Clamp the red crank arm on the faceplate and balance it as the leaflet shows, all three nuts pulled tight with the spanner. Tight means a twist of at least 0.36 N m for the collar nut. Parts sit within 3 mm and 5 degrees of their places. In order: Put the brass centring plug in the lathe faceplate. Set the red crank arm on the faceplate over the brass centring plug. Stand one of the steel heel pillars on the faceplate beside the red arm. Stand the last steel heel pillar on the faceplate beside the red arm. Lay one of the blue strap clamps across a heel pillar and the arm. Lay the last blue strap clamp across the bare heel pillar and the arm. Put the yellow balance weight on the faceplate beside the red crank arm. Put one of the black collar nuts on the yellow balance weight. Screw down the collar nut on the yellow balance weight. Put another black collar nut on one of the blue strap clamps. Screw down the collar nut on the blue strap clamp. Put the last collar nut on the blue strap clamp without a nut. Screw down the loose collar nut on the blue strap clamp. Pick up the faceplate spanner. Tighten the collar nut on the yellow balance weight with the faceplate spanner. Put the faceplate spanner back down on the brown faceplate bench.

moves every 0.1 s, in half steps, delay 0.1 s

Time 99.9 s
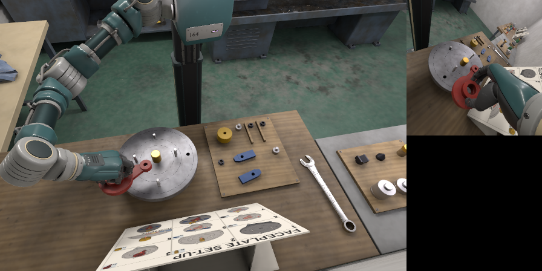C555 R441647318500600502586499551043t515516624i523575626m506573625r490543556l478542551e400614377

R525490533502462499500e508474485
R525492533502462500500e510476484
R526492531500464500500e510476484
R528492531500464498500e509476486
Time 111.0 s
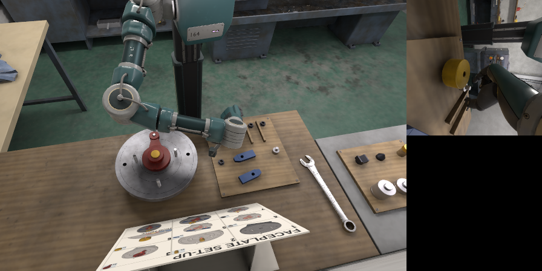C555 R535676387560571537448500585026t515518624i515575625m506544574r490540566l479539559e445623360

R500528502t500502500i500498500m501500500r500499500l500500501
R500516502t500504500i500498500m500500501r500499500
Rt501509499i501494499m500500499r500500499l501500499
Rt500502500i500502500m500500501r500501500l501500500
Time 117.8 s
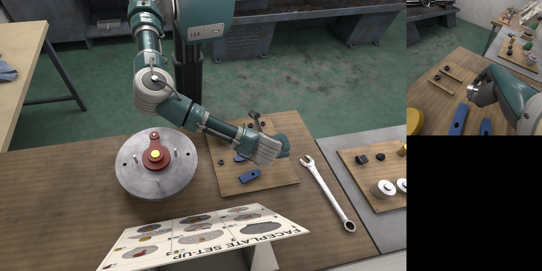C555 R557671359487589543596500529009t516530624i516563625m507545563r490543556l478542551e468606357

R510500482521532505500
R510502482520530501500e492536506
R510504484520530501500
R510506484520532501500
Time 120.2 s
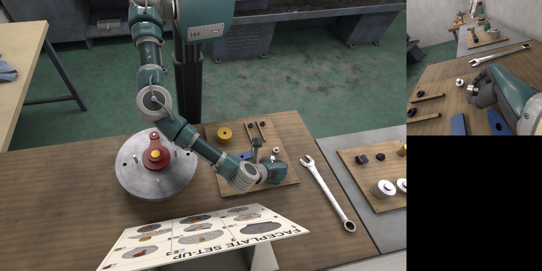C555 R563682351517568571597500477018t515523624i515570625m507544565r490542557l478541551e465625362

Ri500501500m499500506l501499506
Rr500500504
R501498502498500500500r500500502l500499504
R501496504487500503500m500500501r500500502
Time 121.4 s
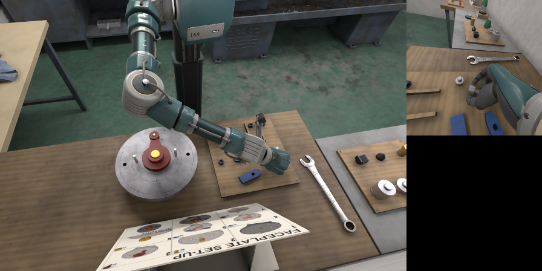C555 R563681352508594533597500477021t515521624i515573625m506543574r490541566l478539559e463601355

R504496509463500510500e543422502
R502496511465500510500e536438506
R501498513465500510500e518476504
R502500511465500508500e499522498
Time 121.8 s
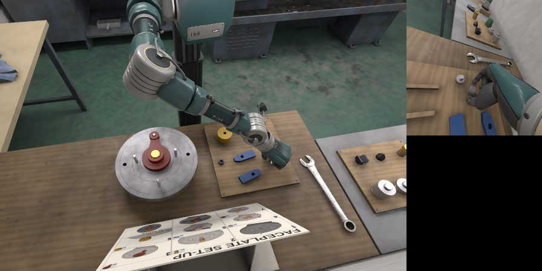C555 R563681352501600506597501477021t515521624i515573625m506543574r490541566l478539559e469588356

R503498507463502508500
R503502507461502509500
R506502510461500509500e518532504
R506502510463500508500e516532504
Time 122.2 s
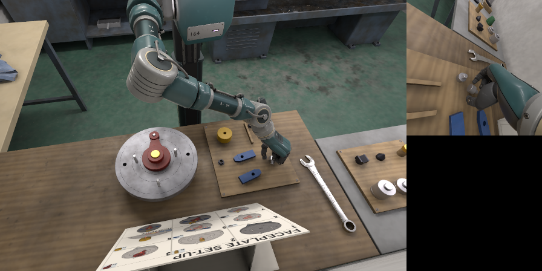C555 R563681353495598483597501476021t515521624i515573625m506543574r490541566l478539559e470592356

R502504511463500508500e519538506
R502500509463500510500e522534509
R502504509463500510500e524534510
R504508511463500510500e528542513
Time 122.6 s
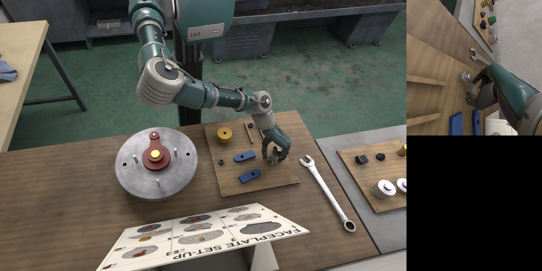C555 R563681353488588454597500476021t515521624i515573625m506543574r490541566l478539559e475602358

R502506511463500510500e525546514
R502504509463500510500e527542517
R503508507463500510500e526544518
R503506507465500508500e522546520
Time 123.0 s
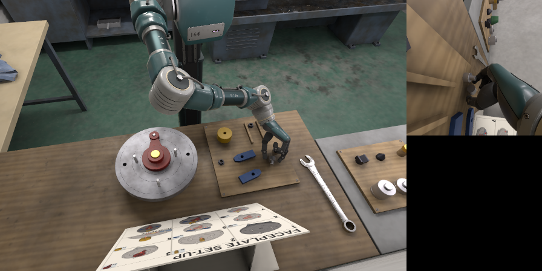C555 R563681354483574434597500476021t515521624i515573625m506543574r490541566l478539559e479609360

R503506507472500508500
R501502504483500504500
R501500504
hold
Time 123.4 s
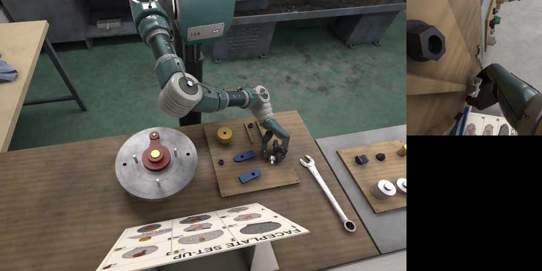C555 R564682354480557421597500476021t515521624i515573625m506543574r490541566l478539559e484615363

hold
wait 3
R498500500
hold
hold
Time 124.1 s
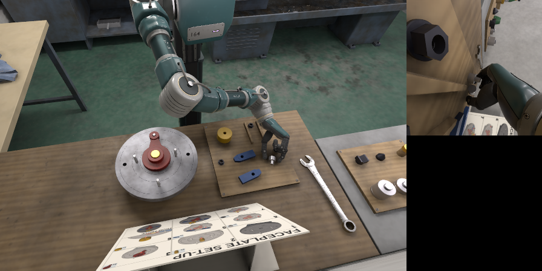C555 R564682354480558421597500476021t515521624i515573625m506543574r490541566l478539559e484615363

hold
Rt500505500i500495500
hold
Ri500495500
Rt500504500i500495500
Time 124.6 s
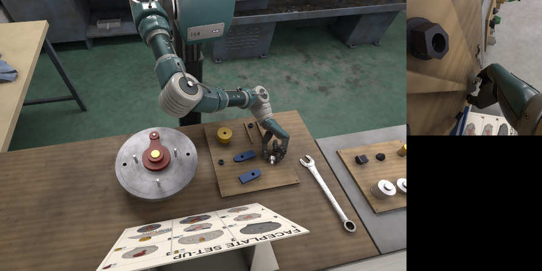C555 R564682354480558421597500476015t515525624i515569625m506543574r490541566l478539559e484615363

Ri500495500
Rt500504500i500495500
Rt500504500i500495500
Rt500501500i500497499
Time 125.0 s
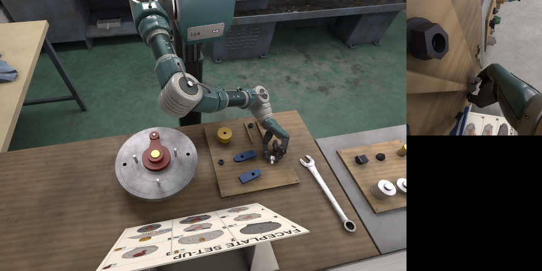C555 R564682354480558421597500476010t515528624i515564626m506543574r490541566l478539559e484615363

Rt500507498i501492497m500500499r500500498l500500499
Rt501512496i502487495m500500497r500500497l501500497
Rt501515496i502487496
Ri502487496m500500497r500500497l501501497
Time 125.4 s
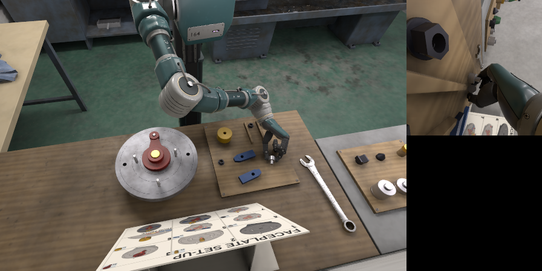C555 R564682354480558421597500476009t515529624i516562625m506544572r490540564l479539557e484615363

R500496502m500500497r500500497
R500492502m500500497r500500497l500500498
R500488502m500500497r500500497l500500498
R501484502
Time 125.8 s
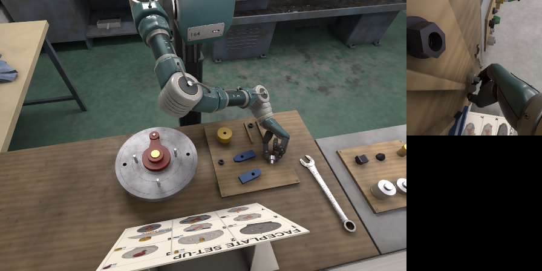C555 R563681354480558421597500476008t515529624i516563625m506544568r490540561l479540555e484615363

R501480502m500500497r500501497l500501498
R500476502
R500478502m500500497l500501498
Rm500501498r499501498
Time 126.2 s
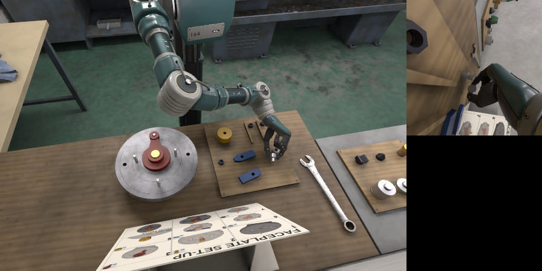C555 R563676354480558421597500476008t515529624i516563625m506544565r490541557l479541552e483612362

hold
hold
R480494499511494498500
R460486497521488497500
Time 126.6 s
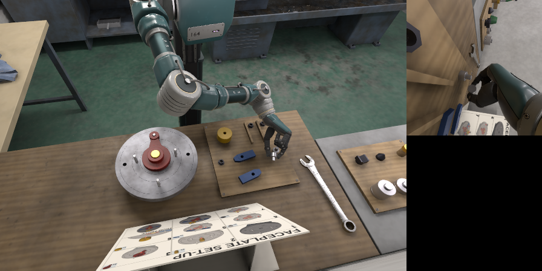C555 R563676354481558421597500476009t515529624i516563625m506545564r490542556l478541551e483612362

R446482494528486494500
R444482495532484493500
R444482495534484496500e398458480
R444480493533484498500e402452487
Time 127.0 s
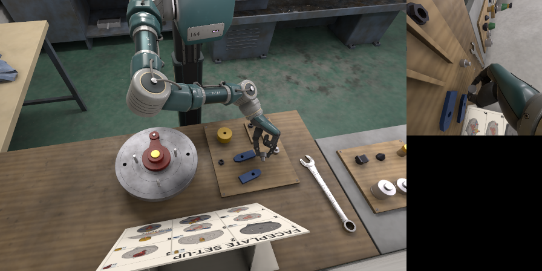C555 R552673353492575434599500488009t515529624i516563625m506545564r490542556l478541551e464607356

R446480494533484498500e407450495
R446482494533484499500
R446482494535484500500
R448482496534484502500
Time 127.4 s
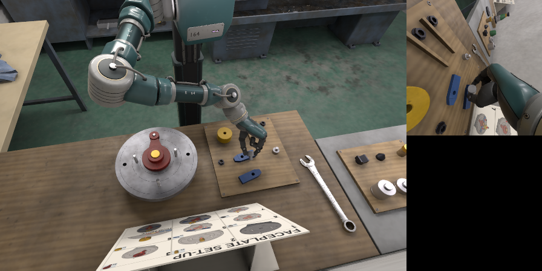C555 R540670352499589454600501500009t515529624i516563625m506545564r490542556l478541551e444596355

R449484496533484501500
R452484495532484503500
R457486492530486505500
R463486489524490503500e487450511
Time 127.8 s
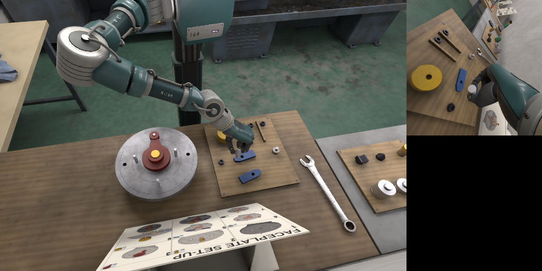C555 R529667352502597477599501512009t515529624i516563625m506545564r490542556l478541551e433581357

R467488490520492503500e469496509
R461490493523488505500e453536508
R453488497529484507500e449554509
R449486496533484508500
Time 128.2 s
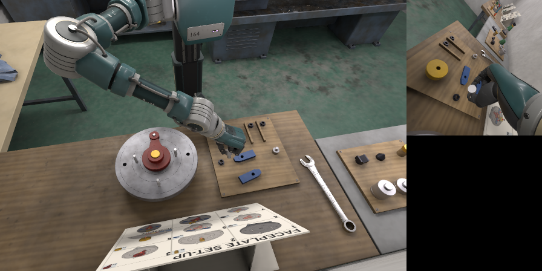C555 R521665350501600494598501520009t515529624i516563625m506545564r490542556l478541551e427578359

R450484494533484510500
R450486494533482510500
R452486495532482512500
R450486494532484514500
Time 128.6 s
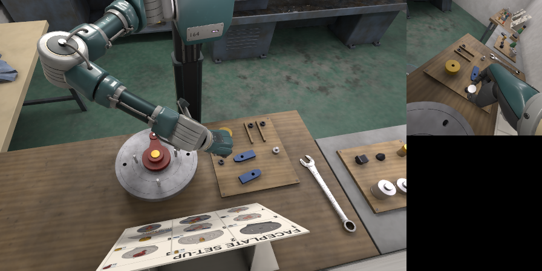C555 R509662349494598518595500532009t515529624i516563625m506545564r490542556l478541551e420587361

R450486494532484514500e516508493
R449488496532484514500
R451488497529482515500t502514496m500500499r500501499l500501500
R456494496527484517500
